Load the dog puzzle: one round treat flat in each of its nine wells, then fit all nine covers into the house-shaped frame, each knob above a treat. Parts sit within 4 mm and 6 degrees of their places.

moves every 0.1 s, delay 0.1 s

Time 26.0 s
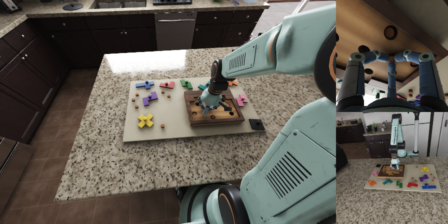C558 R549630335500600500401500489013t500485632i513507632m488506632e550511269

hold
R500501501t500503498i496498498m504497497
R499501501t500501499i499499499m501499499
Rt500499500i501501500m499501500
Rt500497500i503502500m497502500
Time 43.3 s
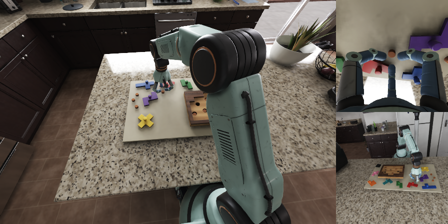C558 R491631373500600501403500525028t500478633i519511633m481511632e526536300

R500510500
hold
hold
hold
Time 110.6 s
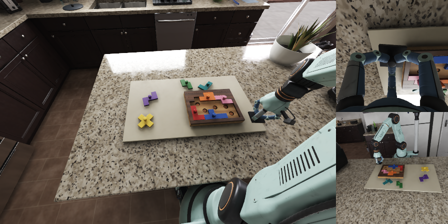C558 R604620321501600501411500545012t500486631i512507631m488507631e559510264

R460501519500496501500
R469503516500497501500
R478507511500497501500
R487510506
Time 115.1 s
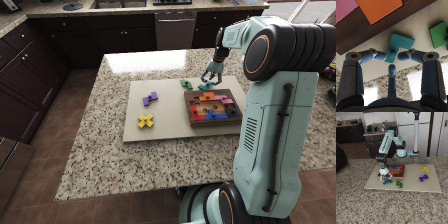C558 R563626385500600500439500579028t500478632i519511632m481511632e555534304

R498515500
R498516500
R499513500
R500507500
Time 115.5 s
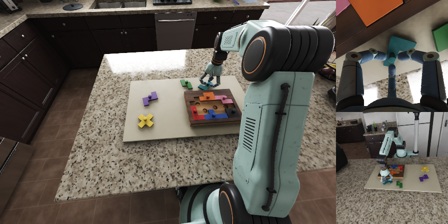C558 R563631385500600500439500579028t500478632i519511632m481511632e555536305

hold
hold
hold
Rt500505500i496498500m504498500
R500501500
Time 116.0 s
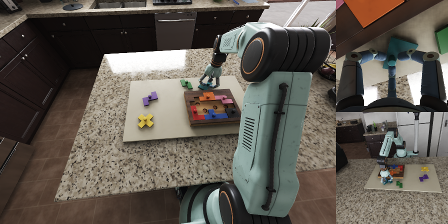C558 R563633385500600500439500579028t500478632i519511632m481511632e555536305

Rt500505500i496497500m504498500
Rt500504500i496497500m504498500
Rt500503500i496497500m504498500
Rt500501500i498499500m504497500
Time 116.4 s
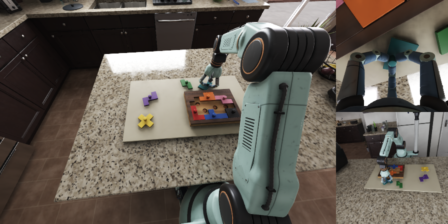C558 R563633385500600500439500579016t500485633i514508633m486508632e555536305

Rm500499500
R500499500t500505497i493496495m506496495
R500493500t500509494i488493491m511494491
R500484500500502500500i488493491m512494491
R502474496500508500500
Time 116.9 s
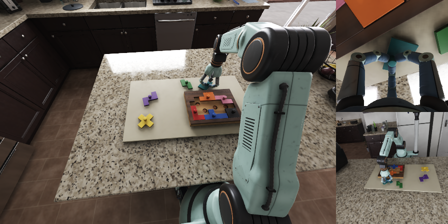C558 R563632385500600500439500579013t500486632i513507632m488507631e555536305

R505469489500513500500m510494493
R508471475500517500500
R512476463500520500500
R515484456499522500500i488493491m511494492
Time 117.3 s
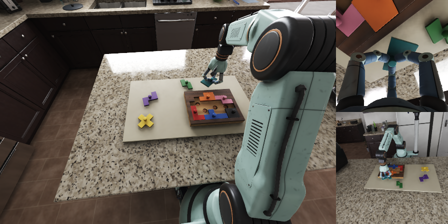C558 R565620380500600501454500589012t500486632i513507632m488507631e555529297

R516493454499522500500t500509494i487492490m513493491
R517498452499522500500t500510493i485491488m514492489
R516500451499521500500t500511493m515492489
R515500456499519500500t500511492
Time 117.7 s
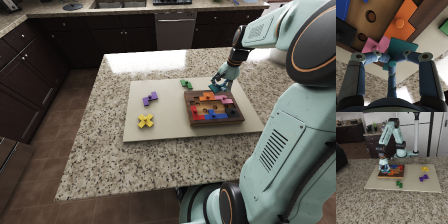C558 R572616360500600501486499599012t500486631i513507632m488506631e556517281

R513501463499516500500
R510506474499513500500
R506510484499509500500
R503507493t500509494i486492489m513493491
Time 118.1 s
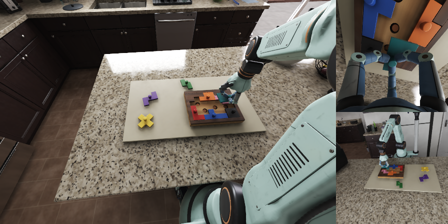C558 R577617343500600500511500599012t500486631i513507632m489507631e555512270

Rt500507496i489493492m510495494
hold
hold
R500504500500502500500m510495493
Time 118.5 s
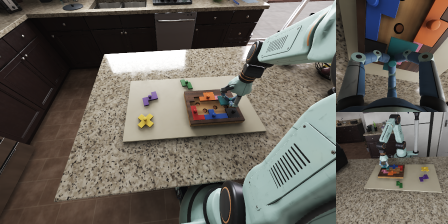C558 R578619341500600500514500599012t500486632i513507632m488507631e556512270

R500508499
R501511500500502500500
R501511500
R500511500
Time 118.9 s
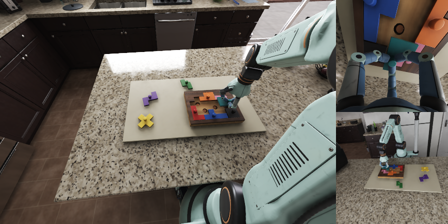C558 R578622341500600500517500599012t500486632i513507632m488507631e556512271

R500511500
R500509500
R500507500
R501505500
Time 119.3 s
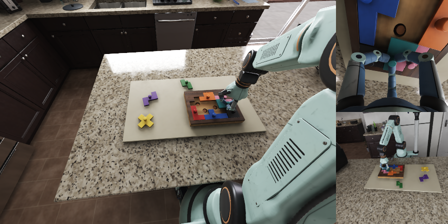C558 R578627341500600500518500598012t500486632i513507632m488507631e557513274

R502504501
R502502501
Rt500508494i488493491m511495492
Rt500509494i486492490m512494491
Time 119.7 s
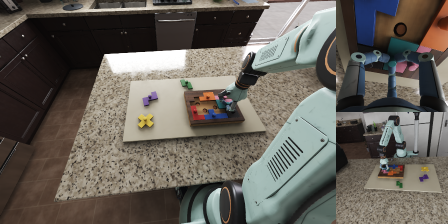C558 R579628341500600500517500598012t500486632i513507632m488507631e557514275

Rt500510493i485491488m514493489
Rt500509494i487492490m512494491
Rt500503498i495497497m505497497
R500500500t500499500i501500500m499500500
Rt500497500i502501500m498501500
R500500500t500495500i504502500m496502500
Rt500493501i505503500m494504500
Rt500495501i505503501m494504501
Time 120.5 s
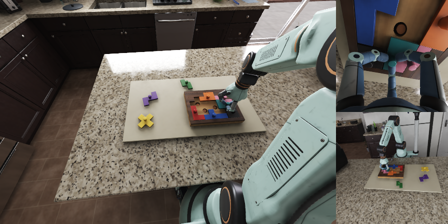C558 R579628341500600500517500598020t500482632i516508632m485508631e557514275

Ri502502501m497502501
R500499500
R500492500
R499484501500499500500
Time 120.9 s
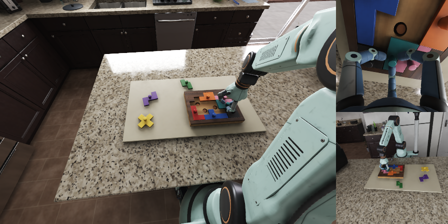C558 R579627341500600500517500598028t500478632i519511633m481511632e557514275

R491481508500495500500
R481482519500491500500
R470489529500487500500
R462496537500485500500
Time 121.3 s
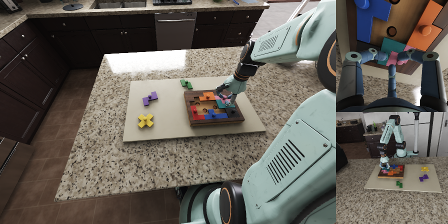C558 R573620347500600500507500600028t500478632i519511633m481511632e555513273

R458499540500485500500
R457500540500485501500
R458501540500485501500
R460501540501484501500
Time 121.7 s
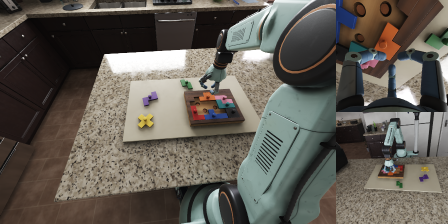C558 R555619364500600499484501599028t500478632i519511633m481511632e552519284

R460501541501484501500
R460501540501485500500
R463507536501486500500
R468513530501487501500
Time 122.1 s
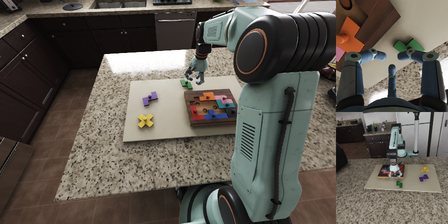C558 R537620382501600500461501592028t500478632i519511633m481511632e546529298

R480517519501491501500
R490517509501494500500
R496510503501496500500
R499503501
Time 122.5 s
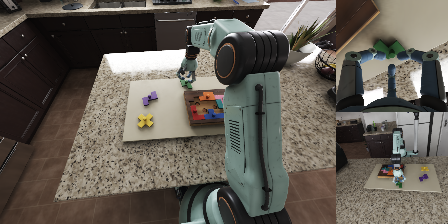C558 R529626389501600500450501586028t500478632i519511633m481511632e541539307

hold
hold
hold
R500508500
R500515500
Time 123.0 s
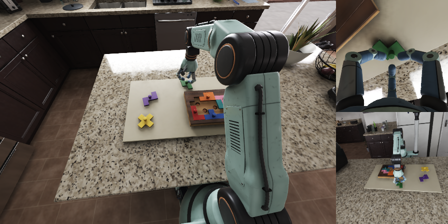C558 R529627389500600501449500586028t500478632i519511633m481511632e541539307

R500515500
R500511500
R501507500
hold
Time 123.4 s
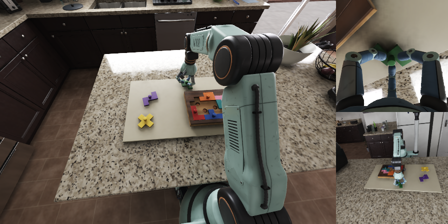C558 R529633389500600500449500586028t500478632i519511633m481511632e541541308

R500500500
hold
Rt500505500i496498500m504498500
hold
R500501500t500505500i496497500m504498500
Rt500504500i496497500m504497500
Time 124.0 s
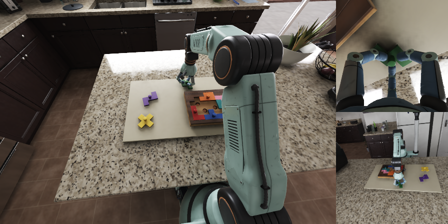C558 R529633389500600500449500586022t500481632i517510633m484510632e541541308

Rt500503500i496497500m504497500
Rt500504500i495498500m504497500
Rt500501499i497499498m503498498
Rt500506495i490495492m509495492
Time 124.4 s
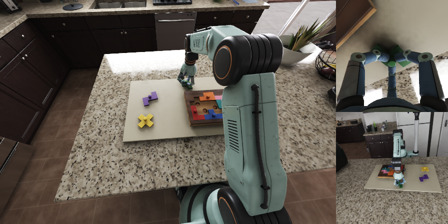C558 R529633389500600500449500586014t500485633i513507634m487508633e541541308

R500499501t500510492i485492487m515491487
R500493501t500508494i488493491m512493491
R500485500500498500500t500507496i489494493m511494493
R501478497500491500500
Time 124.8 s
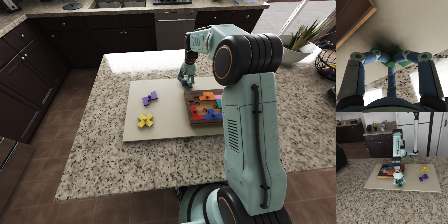C558 R529631390500600500449500586012t500486631i512506631m488507631e541541308

R502474493500484500500
R506473482499479500500i489494492
R510475472499475500500t500508495m512493491
R513481464500473500500t500509494i487493490m513492490
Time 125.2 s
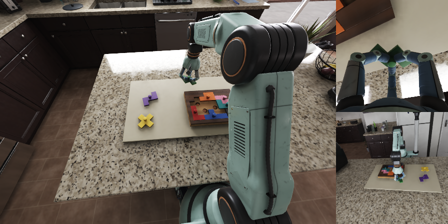C558 R531620384500600500428500569012t500486632i512506632m488507632e542534303

R514488458500473500500t500510493i485492488m515491488
R515495457499472500500t500511493i484491488
R516499459499472500500
R515499459499473500500i485492488
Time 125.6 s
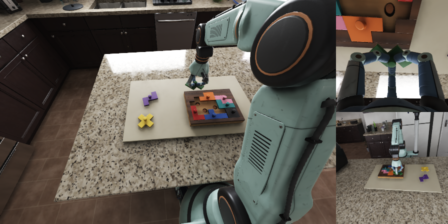C558 R537616366500600501406500533012t500486631i512506631m488507631e546521288

R515498458499473500500
R516499459499473499500
R516500460499473499500
R514501464499476500500
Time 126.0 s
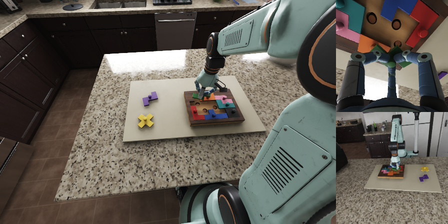C558 R544616348500600501400500492012t500486631i512506631m488507631e549513273

R511502469500480500500
R507506479500485499500
R504509489499489499500
R502506496499494500500t500507495i489494492m511493492
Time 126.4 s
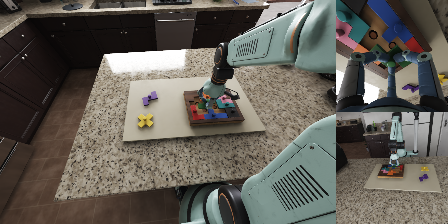C558 R548617336500600501406500465012t500486631i512506631m488507631e550509262

R501502499i490494493m511494493
hold
Ri490495493
hold
